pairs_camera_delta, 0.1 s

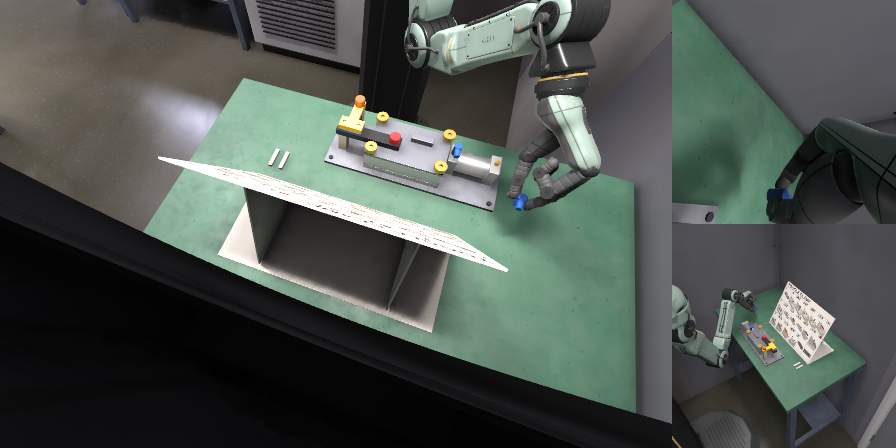R 326 -46 548, -37 69 63, 66 67 -35, 2, tips 21 40 148, 21 70 150, 8 54 76, -13 51 68. Base. Camera 1405, -1 -40 -92

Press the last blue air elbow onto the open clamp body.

position x=+0 y=-34 z=+12 rotation rx=+0.5 ry=-0.1 rz=+0.3 grip=-2 thumb thumb_x=+1 thumb_y=+10 thumb_z=-3 index index_x=+2 index_y=-11 index_z=-4 middle middle_x=+0 middle_y=+0 middle_z=+0 ring ring_x=+0 ring_y=+0 ring_z=+0 | base forward=+0 left=+0 turn_left=+0.0
